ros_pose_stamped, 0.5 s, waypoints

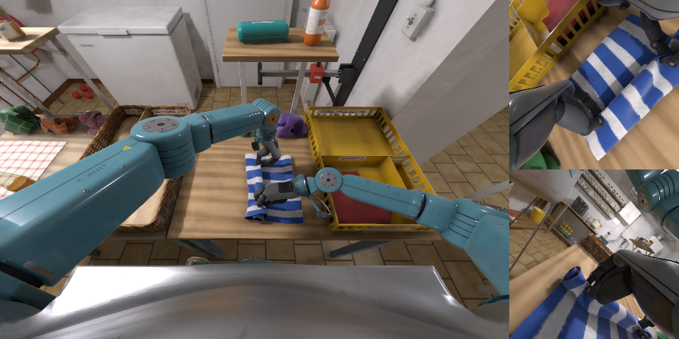R 339 -28 41, 0 41 -91, 1 91 41, 0, tips 15 41 123, 22 56 125, 4 55 125. L 505 -22 39, 0 50 -87, 0 87 50, 3, tips 17 -38 123, 21 -56 124, 4 -56 123. Base. Head 0 57. Camera 127 0 581, 54 0 -84, 0 -100 0
right_pose: {position: {x: 0.3386, y: -0.0279, z: 0.0409}, orientation: {x: -0.003, y: -0.978, z: -0.208, w: 0.001}}
right_gripper: {position: 0.0000}
right_thumb: {thumb_x: 0.0152, thumb_y: 0.0405, thumb_z: 0.1229}
right_index: {index_x: 0.0218, index_y: 0.0564, index_z: 0.1253}
right_middle: {middle_x: 0.0038, middle_y: 0.0546, middle_z: 0.1249}
left_pose: {position: {x: 0.5055, y: -0.0221, z: 0.0393}, orientation: {x: 0.000, y: -0.966, z: -0.258, w: 0.002}}
left_gripper: {position: 0.0027}
left_thumb: {thumb_x: 0.0168, thumb_y: -0.0384, thumb_z: 0.1233}
left_index: {index_x: 0.0215, index_y: -0.0564, index_z: 0.1244}
left_middle: {middle_x: 0.0041, middle_y: -0.0557, middle_z: 0.1233}
base: {forward: 0.0000, left: 0.0000, turn_left: 0.000}
head: {pan: 0.001, tilt: 1.000}

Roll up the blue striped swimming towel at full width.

right_pose: {position: {x: 0.3384, y: -0.0327, z: 0.0337}, orientation: {x: -0.003, y: -0.976, z: -0.216, w: 0.000}}
right_thumb: {thumb_x: 0.0171, thumb_y: 0.0532, thumb_z: 0.1181}
right_index: {index_x: 0.0204, index_y: 0.0450, index_z: 0.1207}
right_middle: {middle_x: 0.0048, middle_y: 0.0485, middle_z: 0.1229}
left_pose: {position: {x: 0.5055, y: -0.0270, z: 0.0341}, orientation: {x: 0.001, y: -0.961, z: -0.275, w: 0.001}}
left_gripper: {position: 0.0000}
left_thumb: {thumb_x: 0.0173, thumb_y: -0.0535, thumb_z: 0.1172}
left_index: {index_x: 0.0206, index_y: -0.0469, index_z: 0.1206}
left_middle: {middle_x: 0.0043, middle_y: -0.0534, middle_z: 0.1224}
base: {forward: 0.0000, left: -0.0001, turn_left: 0.000}
